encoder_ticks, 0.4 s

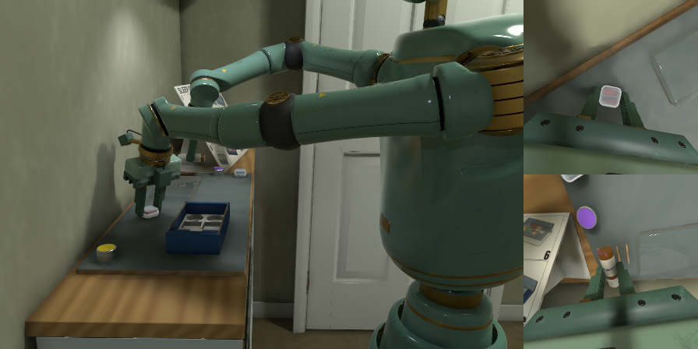R joints 119 47 -125 83 -114 77 -166, 615 -382 76, 23 -19 -95, 1 98 -19, 22. L joints 88 -15 -70 25 89 -85 20, 663 -66 28, 20 -19 -96, -68 -73 0, 34. Torso joints 253. Base. Camera 424 818 349, -1 -96 -26, -100 1 1
3402,2583,628,2995,747,2925,160,22,3048,1874,1256,2337,3059,1076,2279,34,253,0,0,2048

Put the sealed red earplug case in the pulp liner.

3403,2583,628,2996,746,2926,160,16,3047,1901,1258,2397,3064,1047,2318,32,253,0,0,2048
